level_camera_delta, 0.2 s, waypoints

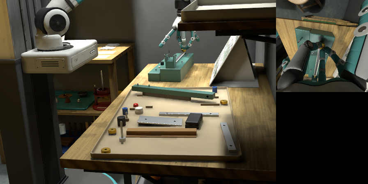R 209 339 1887, 0 100 0, 48 -1 -88, 11, tips 0 -14 147, 113 -36 129, 9 12 147, -6 11 146, -113 -37 129. Base. Camera 438, -2 29 96, 100 6 0

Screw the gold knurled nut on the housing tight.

R498505501500548501504t500499500i500500500m500500500r495502503l500501500 B500500500
